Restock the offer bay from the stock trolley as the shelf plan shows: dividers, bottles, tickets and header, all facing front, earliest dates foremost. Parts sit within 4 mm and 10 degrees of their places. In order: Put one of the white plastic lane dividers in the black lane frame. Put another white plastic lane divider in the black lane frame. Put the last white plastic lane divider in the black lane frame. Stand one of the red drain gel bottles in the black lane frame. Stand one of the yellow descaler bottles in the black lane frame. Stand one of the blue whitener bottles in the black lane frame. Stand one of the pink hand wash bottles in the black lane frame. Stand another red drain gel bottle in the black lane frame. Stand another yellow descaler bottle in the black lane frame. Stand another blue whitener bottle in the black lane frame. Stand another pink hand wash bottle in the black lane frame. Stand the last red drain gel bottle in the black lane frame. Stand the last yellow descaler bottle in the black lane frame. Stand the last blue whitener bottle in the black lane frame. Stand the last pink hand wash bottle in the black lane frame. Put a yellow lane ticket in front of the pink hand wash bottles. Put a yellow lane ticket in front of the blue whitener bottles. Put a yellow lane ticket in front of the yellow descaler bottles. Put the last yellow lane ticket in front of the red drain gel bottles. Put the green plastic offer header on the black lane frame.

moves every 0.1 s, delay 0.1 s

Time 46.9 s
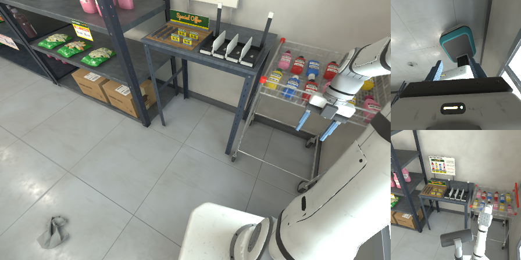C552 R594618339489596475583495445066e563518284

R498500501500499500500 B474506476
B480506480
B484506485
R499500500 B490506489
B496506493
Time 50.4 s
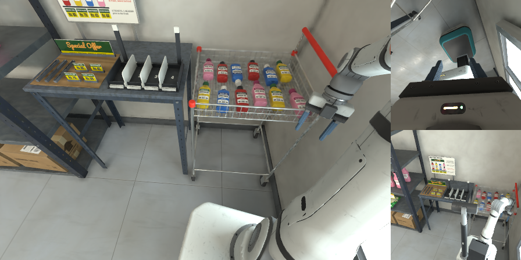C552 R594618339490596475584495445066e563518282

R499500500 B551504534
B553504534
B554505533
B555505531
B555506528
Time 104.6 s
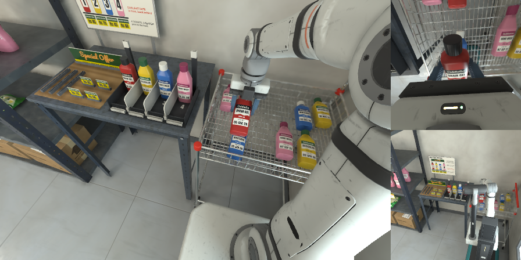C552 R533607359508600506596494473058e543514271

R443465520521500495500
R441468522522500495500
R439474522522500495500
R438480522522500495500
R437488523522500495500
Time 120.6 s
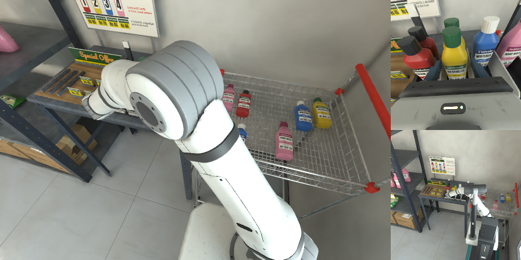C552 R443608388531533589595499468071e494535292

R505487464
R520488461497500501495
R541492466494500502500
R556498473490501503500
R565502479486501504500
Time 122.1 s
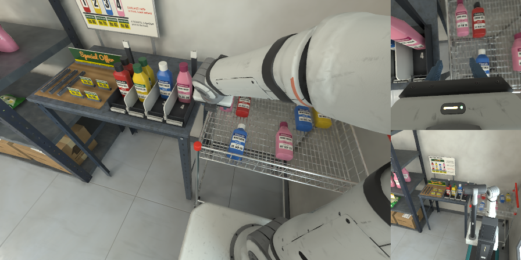C552 R522609363518586547595496470066e543512260

R548509511486500503500
R554509513485500504500
R559509513483500504500
R562509514482499504500
R562510514482499504500
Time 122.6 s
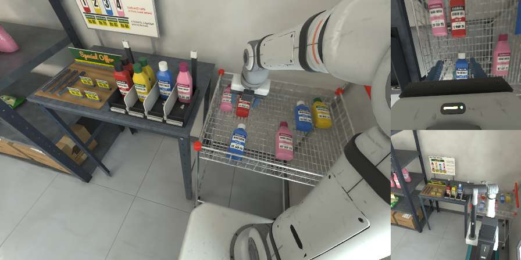C552 R548612369511597523596496472066e546514274

R563510514482500504500
R564510514482500504500
R563509513482499504500
R563509513482499503500
R563509514482500503500
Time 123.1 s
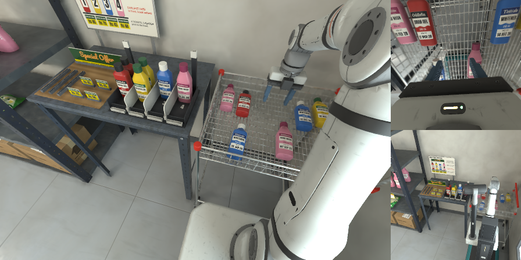C552 R584617377501599488596496474066e560525301

R563508514483500504500
R562508514485500503500
R559509514488500502500
R552512514492500501500
R544514512495499500500
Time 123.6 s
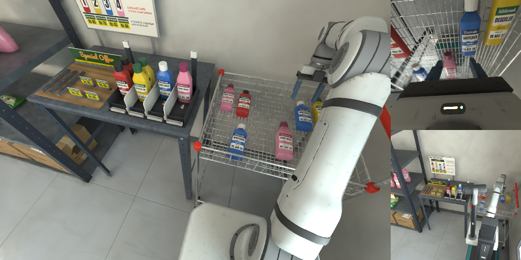C552 R612621384495595468597496475066e580548323

R528517507
R514520504
R504517502500500499500
R501513501
hold
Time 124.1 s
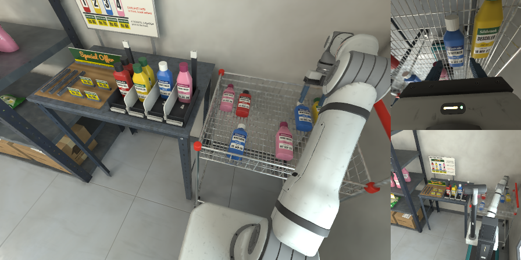C552 R620630386496594466597495476066e585557328

R500502500
hold
hold
R499504501
R499511502
R499522502
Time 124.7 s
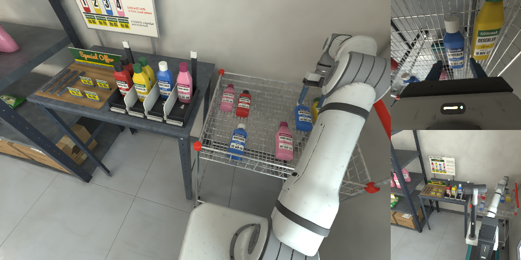C552 R620632386496594466597495476066e585558328

R500529501
R500530501
R500527500
R500520500
R500511500
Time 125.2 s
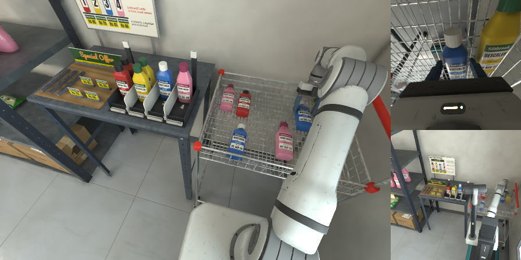C552 R620646387496594466597495476066e587563331

R500505499
hold
R500500500
R500499500500500500481
hold
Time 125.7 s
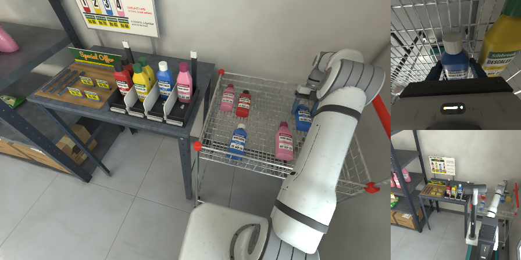C552 R620648387496594466597495475066e587563331

R500500500
hold
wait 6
R499501501
hold
hold
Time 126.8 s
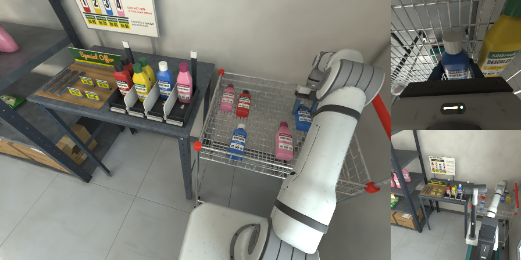C552 R620648387496594466597495476057e587563331

hold
R500493500
R500484499
R499469499
R495457499501500500500
R480452498504500499500
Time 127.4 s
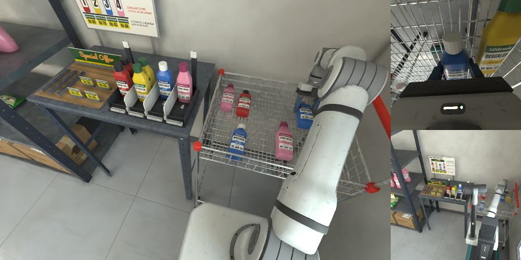C552 R620639387496594466597495475057e585558329

R464454494508500498500
R450462491512500497500
R443471491516501496500
R440477492518501495500
R439478491519500495500
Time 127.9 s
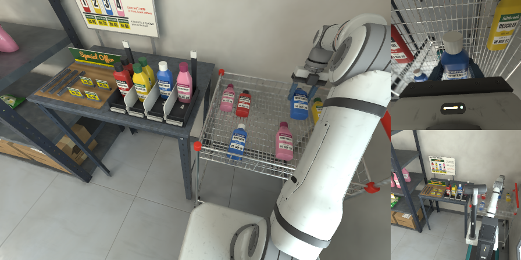C552 R597621383502599487596495474057e567531309

R440478491519500495500
R441477491520500495500
R441476491520500496500
R440476491520500496500
R440476491519500495500
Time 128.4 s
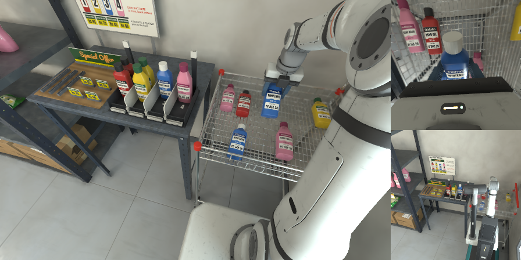C552 R566610379512597523596495472057e549516281

R439476492519500495500
R442477492518500495500
R447478492517500496500
R452480494516500496500
R456482495515500497500
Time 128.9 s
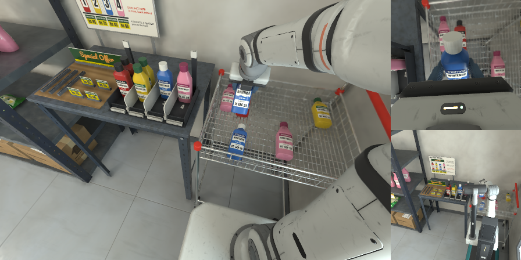C552 R536599374521583553595496470057e544512260

R458483496514500497500
R458484496514500497500
R454484499515500496500
R450485501515500496500
R444487506517500496500
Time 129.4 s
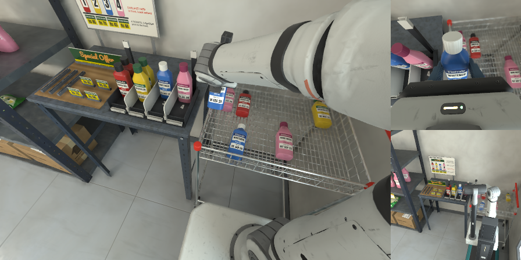C552 R513592373526564572595497469057e543512259

R440489510519500495500
R436493515518500495500
R437496518516500496500
R443498519511500498500
R450500517507499499500
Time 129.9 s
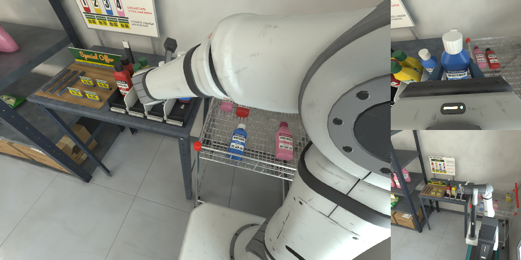C552 R479588381531537588594498467057e525516275

R460500515
R470501513
R480501510501500500500
R488501506
hold
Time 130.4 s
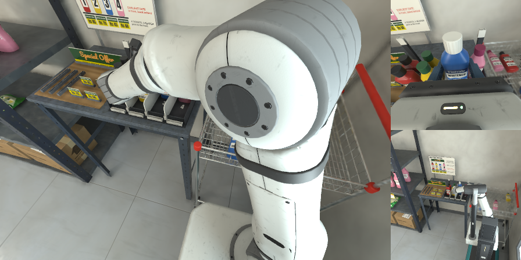C552 R464589387531534589595499468057e514521282

R499499500
hold
hold
R501505500
R501513501
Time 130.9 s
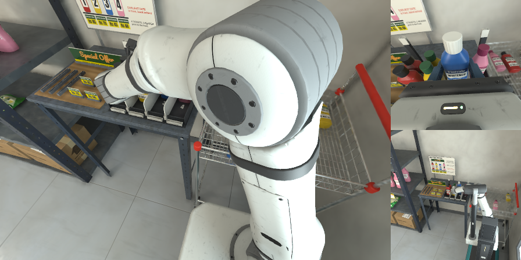C552 R464590387531534589595499468057e513522283

R501524503501500499500
R501532505
R502533505
R502528504
R502520502
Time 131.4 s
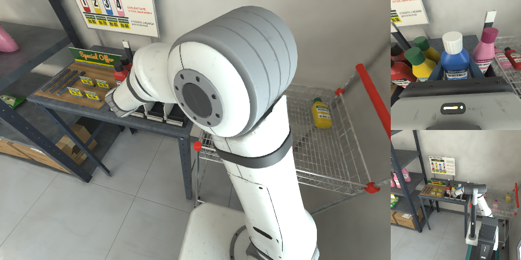C552 R464605389531533589595499468057e507526288

R501514501
R500509500
R500506500
R500504500
R500502500500500500514
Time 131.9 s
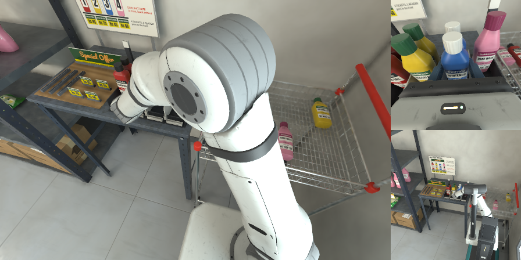C552 R464610390531533589595499468057e505528291

hold
R500502500
hold
hold
hold
R499497493
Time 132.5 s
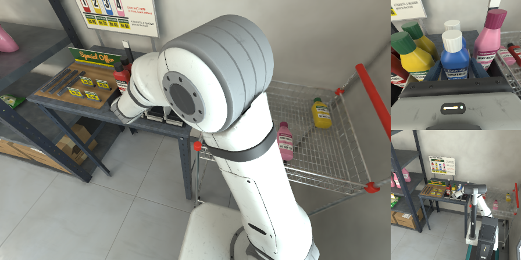C552 R464610390531533589595499468071e505528291

R497494486
R494491477
R494490471499500500500
R503488465497500501500
R517488461494501502495
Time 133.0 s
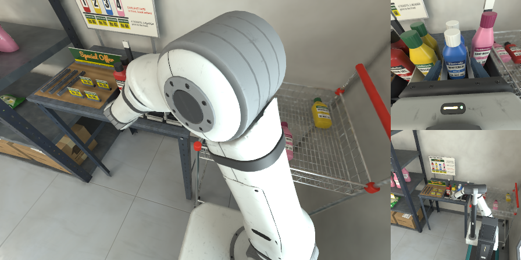C552 R462607379531534589595499468071e508524283

R536494466487500504500
R551501474480500505500
R559505481476500506500
R557506486475500507500
R549507494477500506500
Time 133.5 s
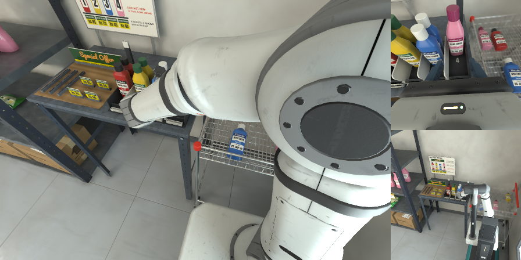C552 R484605365527561575595497469066e532514268

R543507501480500505500
R535507509482500505500
R532507514483500505500
R529509519483500504500
R527511524482500504500
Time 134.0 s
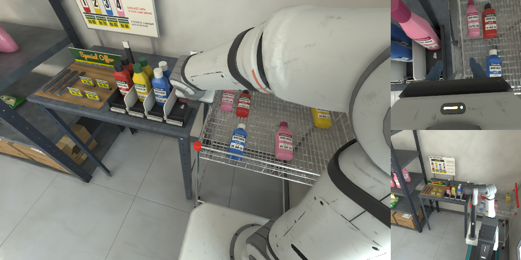C552 R506609369518586547595496470066e538514270

R527512532479500505500
R528512538477500506500
R529513543475499507500
R529514544474499507500
R529515544474499507500
